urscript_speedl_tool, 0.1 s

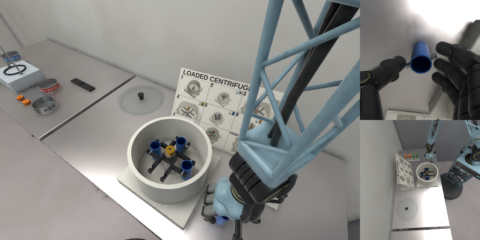R 145 553 133, 0 100 0, -95 0 31, 48, tips 0 -37 176, 30 34 178, 0 35 179, -30 34 178. Camera 640, 1 74 68, 100 -1 0

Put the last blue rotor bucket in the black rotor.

speedl(in_tool([0.000, 0.000, 0.000, 0.00, 0.00, 0.00]), a=5)
rq_move(188)
set_thumb([0.000, 0.030, 0.000])
set_index([0.000, -0.030, 0.000])
set_middle([0.000, -0.030, 0.000])
set_ring([0.000, -0.030, 0.000])
